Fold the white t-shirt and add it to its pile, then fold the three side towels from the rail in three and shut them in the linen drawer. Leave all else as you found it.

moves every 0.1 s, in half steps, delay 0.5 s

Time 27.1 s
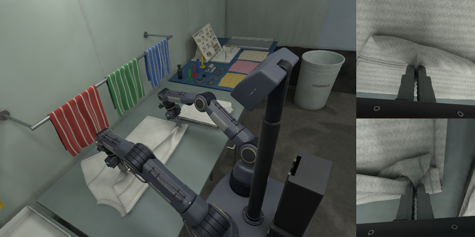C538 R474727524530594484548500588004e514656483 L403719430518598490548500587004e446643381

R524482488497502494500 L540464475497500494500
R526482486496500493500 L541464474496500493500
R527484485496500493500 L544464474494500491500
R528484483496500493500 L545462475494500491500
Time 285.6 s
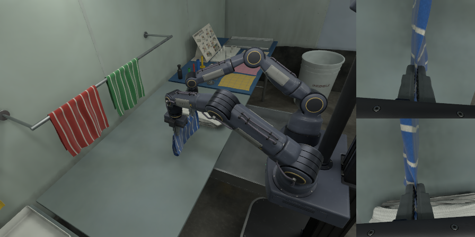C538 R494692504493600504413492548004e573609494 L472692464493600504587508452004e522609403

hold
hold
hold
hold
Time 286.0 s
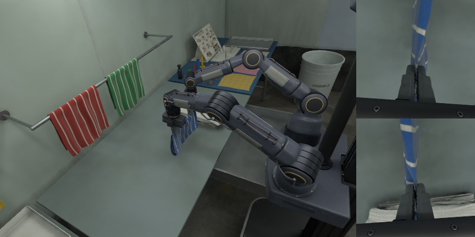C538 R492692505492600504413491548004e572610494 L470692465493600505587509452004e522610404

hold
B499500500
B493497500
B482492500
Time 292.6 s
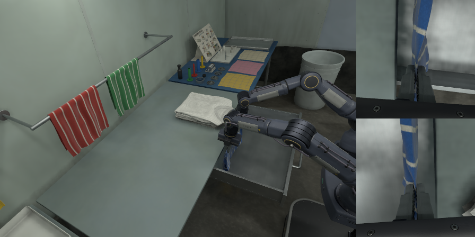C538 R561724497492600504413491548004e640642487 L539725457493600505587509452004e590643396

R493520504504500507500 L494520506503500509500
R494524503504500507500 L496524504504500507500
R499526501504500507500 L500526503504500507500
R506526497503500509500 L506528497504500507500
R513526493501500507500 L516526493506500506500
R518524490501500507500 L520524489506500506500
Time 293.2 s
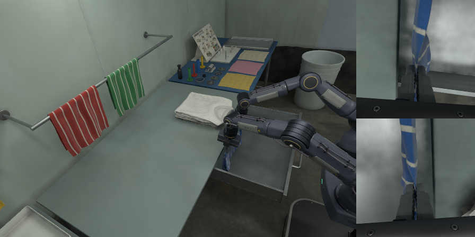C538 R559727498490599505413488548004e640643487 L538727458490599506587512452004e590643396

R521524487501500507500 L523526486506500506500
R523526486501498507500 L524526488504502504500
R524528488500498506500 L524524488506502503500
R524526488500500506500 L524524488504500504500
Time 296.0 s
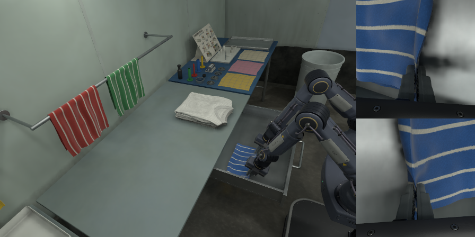C538 R589761482466593511418464545004e640634468 L567761443472593524582536455004e605634408

R504496496501498501522 L503498497501500501523
R507494493 L506496494
R509492492499500501500 L509494494
R507494496 L507494496
R504496499 L506496497
hold
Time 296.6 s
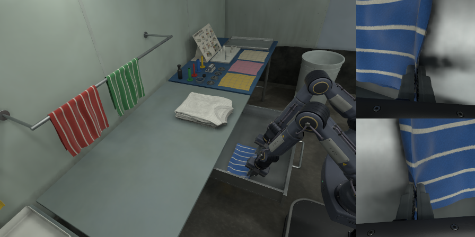C538 R589761482466593511418464545004e640634468 L567761442472593524582536455004e606634408

R501498499
hold
hold
hold
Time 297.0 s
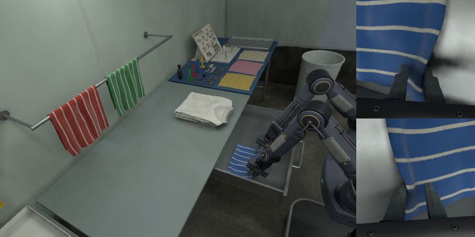C538 R590760480465593511418464545026e640633467 L568760442472593524582536455026e607633409

R506498497 L506498497499500499500
R510496496501500499500 L510496496
R517494492500500497500 L517492489497500497500
R520492489499500496500 L521490485497500497500
R524490488497500494500 L526486483497500494500
R523486489497500494500 L523484486497500494500
R523480489497500494500 L521480487496500493500
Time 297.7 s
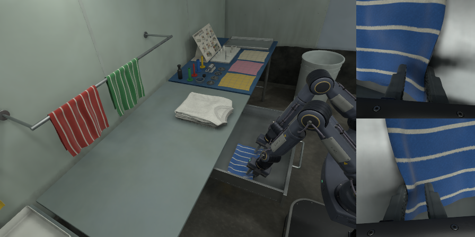C538 R590760480465593511418464545026e640633466 L568760441472593524582536455027e607632408

R520478489496500493500 L521478490496500493500
R516476493497500491500 L516476493494500494500
R509474494497500491500 L509474494494500494500
R501472499499502493500 L501472499494500494500
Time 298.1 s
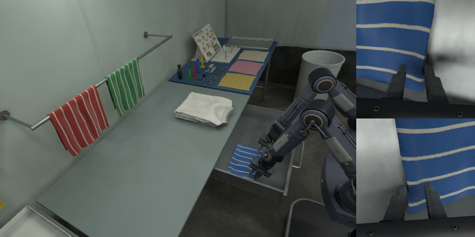C538 R594758478468594510417467545026e642631466 L573758439474594522583533454027e608630406

R497470503499502493500 L497472503496498496500
R496470504499500493500 L496472504494498497500
R496474504500500494500 L497474503494500497500
R499480501501500496500 L499478501496500496500
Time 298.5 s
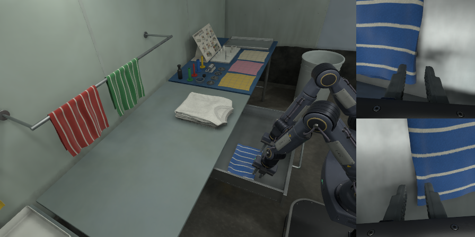C538 R598754477472596508416472546026e647627471 L576754437479596519584528454027e607626398

R499486499500500497500 L500486500497500497500
L500492500
hold
hold
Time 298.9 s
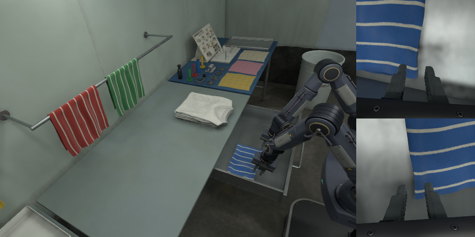C538 R597748477478597507415477547026e652625476 L576748437482597515585523453027e605624392

hold
R496502501500500500481 L496502501501500501481
R489504506501500501500 L489506506
R479508513503500503500 L480510511503500503500
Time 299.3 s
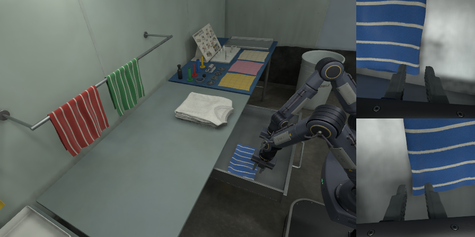C538 R597746477480598507414479547026e654624477 L575745437484598513586521452027e605624389

R472512517503500506500 L473512515504500504500
R467514518501502507500 L466516519504500507500
R466514519503502506500 L466516522504500507500
R466518519503500506500 L469520522504500504500
R470524518503500506500 L470524518504498504500
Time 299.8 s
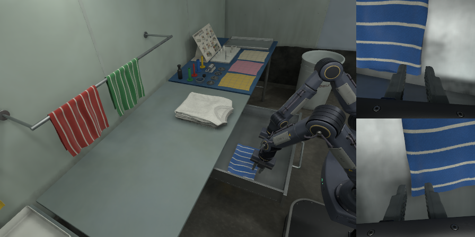C538 R596746478480598507414479547026e653625477 L574746438483598513585521453021e604624389

R476530515503500506500 L474530517
R479532515 L479534515503500506500
R480534511501500504500 L480536511
R482532510 L482532510501500504500
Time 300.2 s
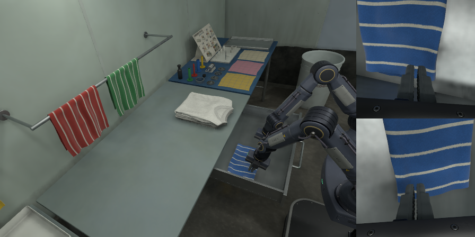C538 R589749481476597509416475547003e649628478 L568749442479597516585526453005e602628393

R484524507 L487522507
R491516506501500501500 L493514504501500501500
R497506503
hold
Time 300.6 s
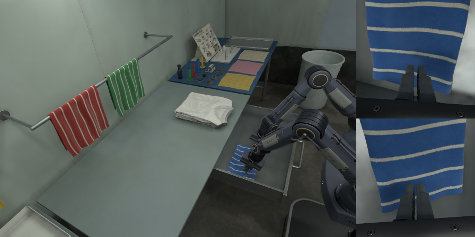C538 R584754485473596511416472547003e643634478 L562754445478596518584528454005e598634398

L500498500
hold
hold
hold
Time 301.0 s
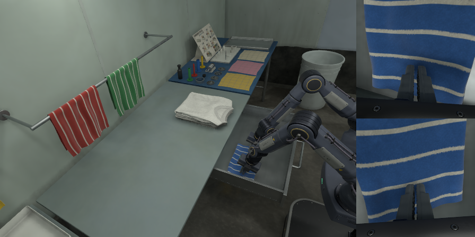C538 R580761487472595511417470547003e639639479 L559761447475595519584531455005e597638402

R501500499 L503500500
hold
L501502499
R500500500
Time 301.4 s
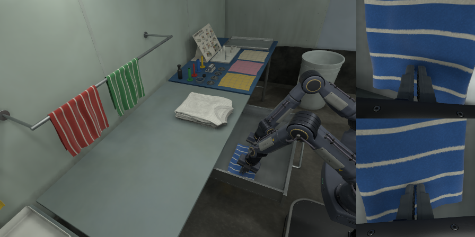C538 R580761487472595512417470546003e639639478 L558761447475595519584531455005e596639402

hold
R503502500 L500500500
hold
hold
hold
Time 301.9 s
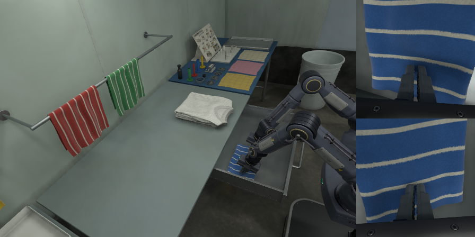C538 R580761487472595512417470546003e639639478 L558761448475595519584531455005e596639402

R500500500 L501500501
R500504500 L501504501
R497508500 L500506500
R499508501 L499508501
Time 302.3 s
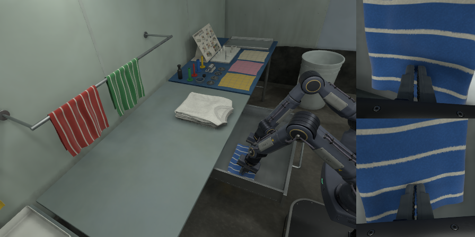C538 R580762487472595512417470546003e638640478 L558762447475595519584531455005e596639402

R500506500 L499506501
R500504500 L500504500
R500502500
hold
hold
